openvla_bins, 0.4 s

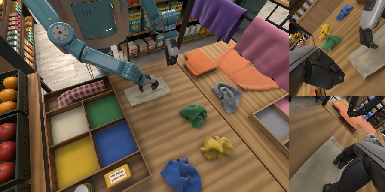R 17 -43 736, -5 52 85, 92 -32 24, 50, tips 15 14 125, 21 79 125, 4 79 125. L 137 -187 739, -4 53 85, -41 -78 47, 0, tips 15 -45 123, 21 -52 125, 4 -48 124. Base. Camera 1379, 4 -53 -85

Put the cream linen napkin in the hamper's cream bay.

129 132 135 128 127 125 132 128 128 128 128 128 128 128 128 128 127 126 127 128 128 127 0 128 128 128 128 128 128 128 128 128 128 128 128
